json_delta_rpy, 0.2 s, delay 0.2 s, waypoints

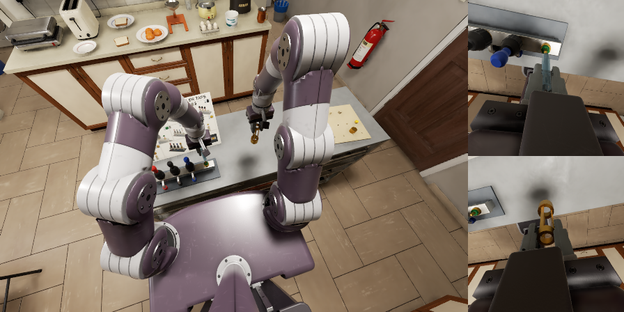R 413 -235 1107, 0 0 -100, 0 -100 0, 27. L 407 15 1031, 0 1 -100, 1 -100 -1, 15. Base. Camera 5 -19 1713, 45 -12 -89, -27 -96 0

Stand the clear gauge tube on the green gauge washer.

{"right": {"position": {"x": -0.4, "y": 0.7, "z": 0.5}, "rotation": {"roll": -0.3, "pitch": 0.0, "yaw": -0.6}, "grip": 0.22}, "left": {"position": {"x": -1.4, "y": 2.5, "z": -18.0}, "rotation": {"roll": -0.3, "pitch": -0.2, "yaw": -0.4}, "grip": 0.13}, "base": {"forward": 0.0, "left": 0.5, "turn_left": 0.0}}
